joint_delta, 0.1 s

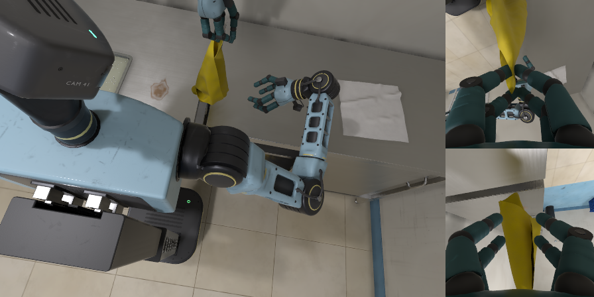R joints -10 50 20 104 -81 93 18, 398 -328 1107, 14 72 -68, -98 21 2, 43, tips 18 -30 131, 19 29 131, -19 29 131, -19 -30 131. L joints 132 -12 -116 66 -26 62 39, 425 -196 1311, -1 -38 -93, 93 -34 13, 0, tips 19 -2 130, 19 -14 130, -19 -7 131, -19 3 131. Torso joints 883. Camera -83 -220 1822, 36 -3 -93, 16 -98 9

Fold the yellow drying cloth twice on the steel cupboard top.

R506479479476515503457501t500500500i500501501m500501501r500499500 L476499520475481538401501t499483488i500529483m500530480r500471479
